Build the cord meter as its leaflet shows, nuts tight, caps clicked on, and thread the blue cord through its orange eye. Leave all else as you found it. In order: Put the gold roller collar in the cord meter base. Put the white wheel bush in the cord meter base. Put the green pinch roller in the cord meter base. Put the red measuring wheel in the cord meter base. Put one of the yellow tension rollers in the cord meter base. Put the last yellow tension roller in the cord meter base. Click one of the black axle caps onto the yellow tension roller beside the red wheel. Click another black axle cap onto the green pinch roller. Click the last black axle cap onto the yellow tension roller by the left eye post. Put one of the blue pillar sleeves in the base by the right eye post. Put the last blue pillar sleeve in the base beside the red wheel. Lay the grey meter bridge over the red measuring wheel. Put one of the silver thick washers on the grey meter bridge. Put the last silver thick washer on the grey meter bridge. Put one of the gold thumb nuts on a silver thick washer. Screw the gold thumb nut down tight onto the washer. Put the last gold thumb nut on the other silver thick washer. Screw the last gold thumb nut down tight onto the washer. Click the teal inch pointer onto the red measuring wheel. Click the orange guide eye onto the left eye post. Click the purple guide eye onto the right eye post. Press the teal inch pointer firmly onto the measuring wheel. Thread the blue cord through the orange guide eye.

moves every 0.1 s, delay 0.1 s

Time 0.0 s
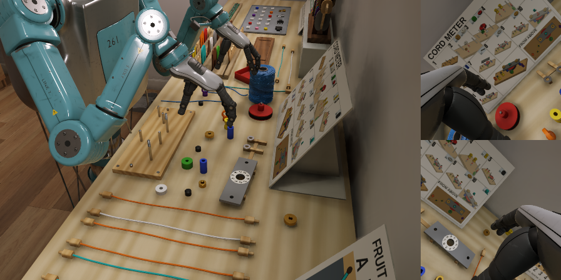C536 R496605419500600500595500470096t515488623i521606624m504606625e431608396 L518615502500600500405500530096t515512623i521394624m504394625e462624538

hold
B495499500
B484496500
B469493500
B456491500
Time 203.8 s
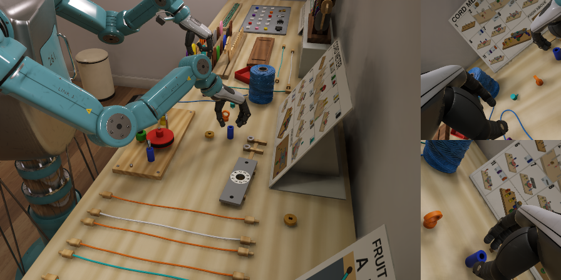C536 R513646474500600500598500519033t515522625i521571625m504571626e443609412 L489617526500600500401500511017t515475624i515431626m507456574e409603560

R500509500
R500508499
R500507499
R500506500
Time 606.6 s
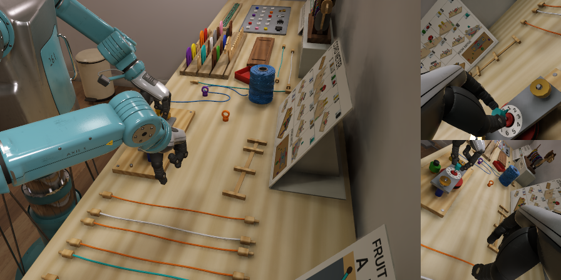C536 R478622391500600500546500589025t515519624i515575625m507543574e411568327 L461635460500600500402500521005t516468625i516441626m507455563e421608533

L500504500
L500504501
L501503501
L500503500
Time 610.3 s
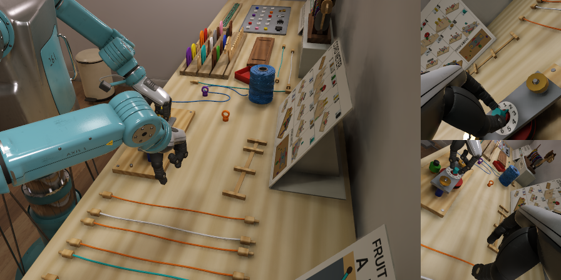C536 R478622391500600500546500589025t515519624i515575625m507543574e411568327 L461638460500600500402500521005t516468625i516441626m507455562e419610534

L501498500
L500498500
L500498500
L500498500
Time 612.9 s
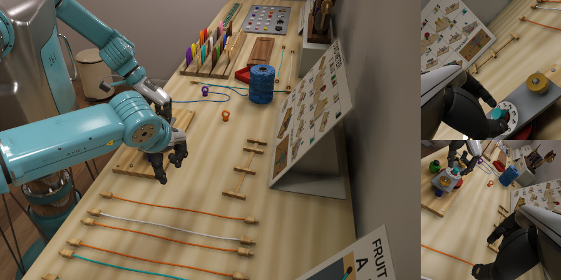C536 R478622391500600500546500589025t515519624i515575625m507543574e411568327 L461639460500600500402500521015t516474625i516433626m507455566e419610534

Lt500505500i500494500m499500502
L501499500t500502500i500498500m499500502
Lt500505500i500496500m500500502
L500499500m500500502
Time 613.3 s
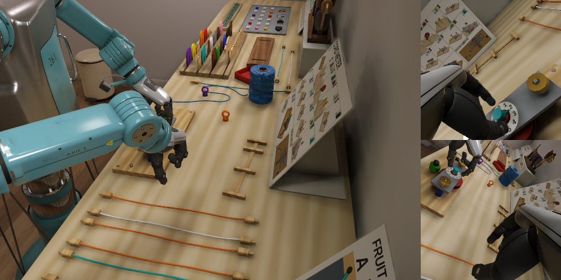C536 R478622391500600500546500589025t515519624i515575625m507543574e411568327 L461638460500600500402500521019t515476625i515430625m506456571e419610534

Lm500500502
Lm500500502
Lm500500502
hold
L500499500t500502500i500499500
L501494500
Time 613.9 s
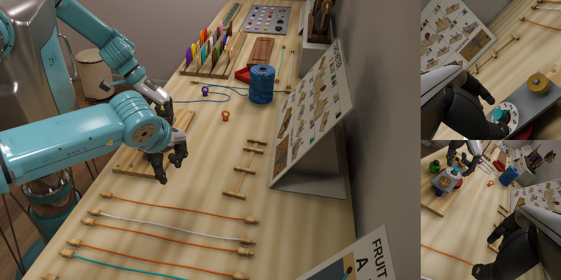C536 R478622391500600500546500589025t515519624i515575625m507543574e411568327 L461638460500600500402500521023t515479625i515427626m506456574e419610534

L502487500i500498500
L505483502
L509482506
L518488512
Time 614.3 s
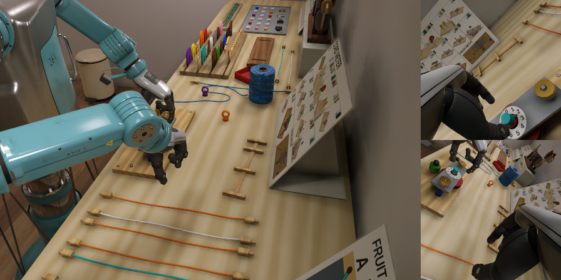C536 R478622391500600500546500589025t515519624i515575625m507543574e411568327 L463633461500600500402500521026t515481625i515425626m506456574e421608533

L526495518
L530500521
L530501522e503490516
L530501522e503490516
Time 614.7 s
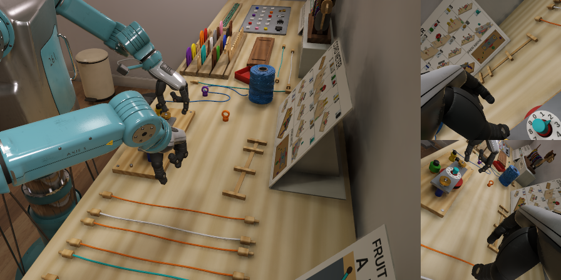C536 R478622391500600500546500589025t515519624i515575625m507543574e411568327 L472630467500600500402500521026t515481625i515425626m506456574e423605537

L530501522e503491513
L530501521e503492511
L530502521
L529505522
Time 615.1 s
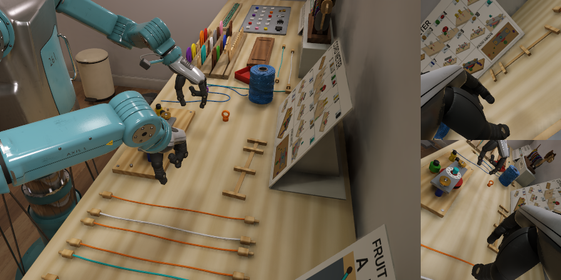C536 R478622391500600500546500589025t515519624i515575625m507543574e411568327 L485631477500600500402500521026t515481625i515425626m506456574e424601543

L528510522
L526514521
L525517520
L525518521
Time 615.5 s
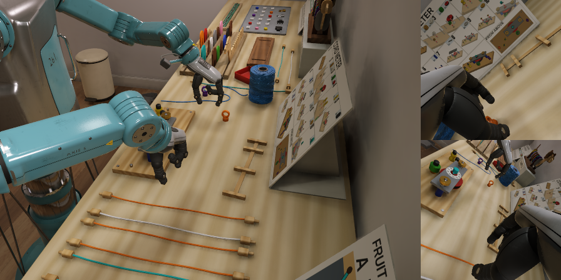C536 R478622391500600500546500589025t515519624i515575625m507543574e411568327 L498636487499600500402499521026t515481625i515425626m506456574e425599545

L524518521
L521515519
L518513516
L513510511500501499500
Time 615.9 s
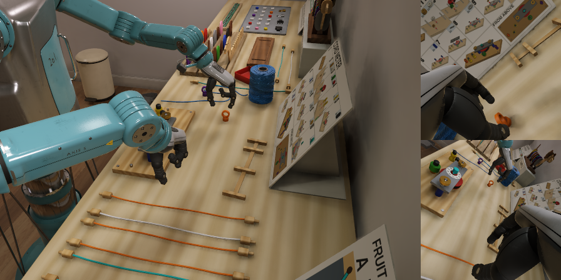C536 R478622391500600500546500589025t515519624i515575625m507543574e411568327 L507643496499600500402499521026t515481625i515425626m506456574e426598545

L509506507
L505503504
hold
hold
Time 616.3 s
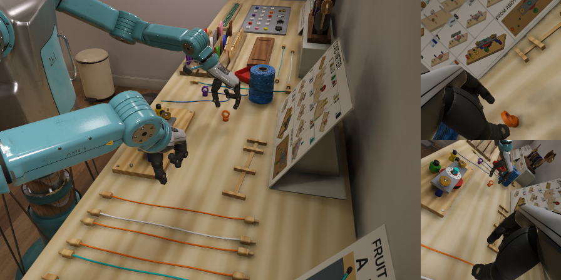C536 R478622391500600500546500589025t515519624i515575625m507543574e411568327 L511645498500600500403500522026t515481625i515425626m506456574e426597544

hold
L499501500t500497500i500503500
L499503500t501493499i501507499m500500498
L499505499t500497500i500503500m500501500
L499507499t500501500i500499500m500500501
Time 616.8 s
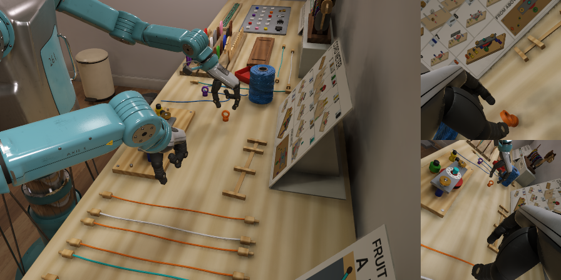C536 R478622391500600500546500589025t515519624i515575625m507543574e411568327 L511646498500600500403500522019t515477624i516429625m506456573e426598544

L499507499m500500501
L499506499i500499500
L499506500
L499505500
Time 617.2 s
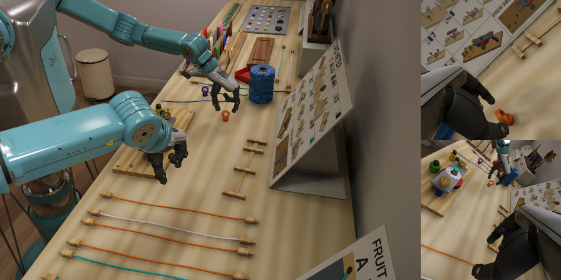C536 R478622391500600500546500589025t515519624i515575625m507543574e411568327 L510649498500600500403500522022t515479624i515427625m506457574e426599543

L500504500
L500504500
L500504500
L500503500
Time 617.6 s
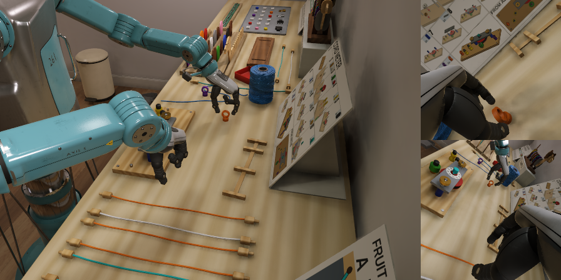C536 R478622391500600500546500589025t515519624i515575625m507543574e411568327 L510651498500600500402500522022t515479624i515427625m506457574e425599543

L500503500
hold
L500501500
hold
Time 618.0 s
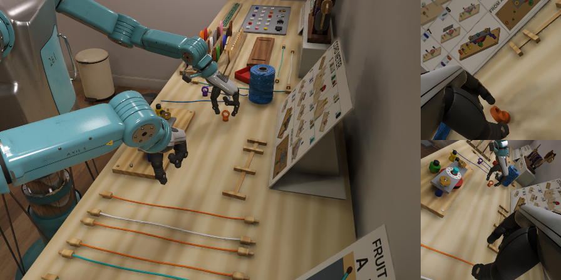C536 R478622391500600500546500589025t515519624i515575625m507543574e411568327 L510652498500600500403500522022t515479624i515427625m506457574e425600543

hold
L500502501
L500503501
hold
L500501500
Lt500497500i499503500
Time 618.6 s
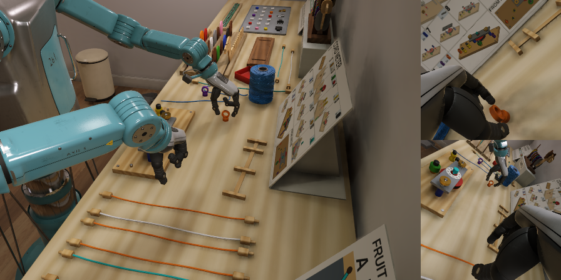C536 R478622391500600500546500589025t515519624i515575625m507543574e411568327 L510653498500600500403500522022t515479624i515427625m506457574e425600543

Lt500495500i499505500
Lt500495500i500505500
Lt500496500i500506500
Lt500496500i500506500
Lt500496500i500506500
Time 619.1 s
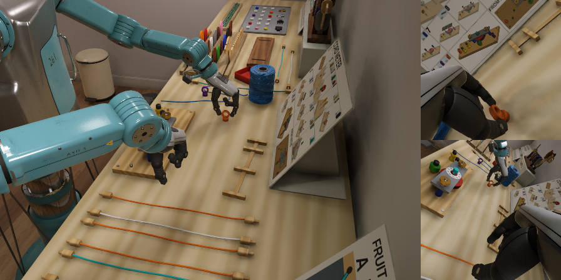C536 R478622391500600500546500589025t515519624i515575625m507543574e411568327 L510653498500600500403500522015t515474624i515432626m506457574e425600543

Lt500499499i500503499
Lt500495499i501506498m500500499
Lt501490498i502509497m500500497
Lt501489498
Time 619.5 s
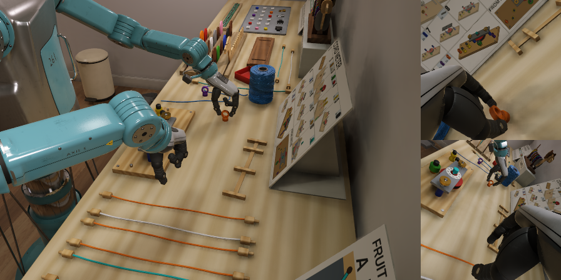C536 R478622391500600500546500589025t515519624i515575625m507543574e411568327 L510653498500600500403500522013t515474624i515435626m506457574e425600543

Lt501489497i501509498m500500497
Lm500500497
Lm500500497
Lm500500497
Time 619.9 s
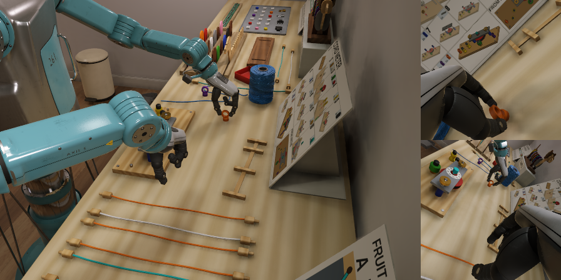C536 R478622391500600500546500589025t515519624i515575625m507543574e411568327 L510653498500600500403500522011t515472624i515436625m507456571e425600543

hold
Lm500500497
L500496500
L499492500m500500497
L499487500e502494506
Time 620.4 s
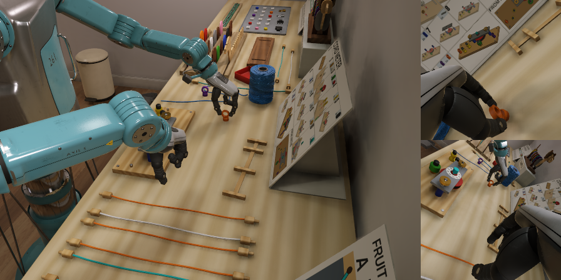C536 R478622391500600500546500589025t515519624i515575625m507543574e411568327 L510652498500600500403500522011t515472624i515436625m507456566e425600543

L497483501
L493484502m500499498
L488487503
L482492504
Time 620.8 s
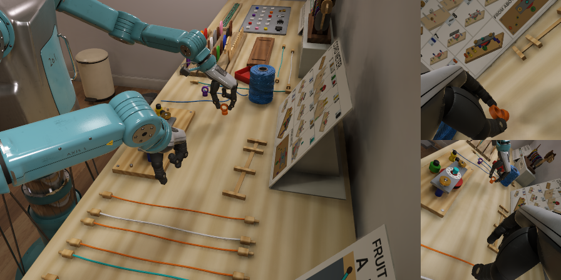C536 R478622391500600500546500589025t515519624i515575625m507543574e411568327 L509646499501600500403501522011t515472624i515436625m507456564e425598546

L479495504
L477496504
L477497505
L477497506
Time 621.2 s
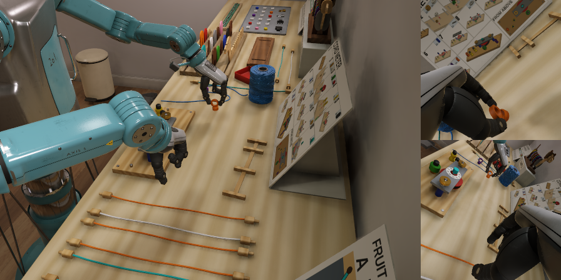C536 R478622391500600500546500589025t515519624i515575625m507543574e411568327 L500643500501600500403501522012t515472624i515436625m507455562e420600552

L477498506
L477497506
L477497505
L477498505
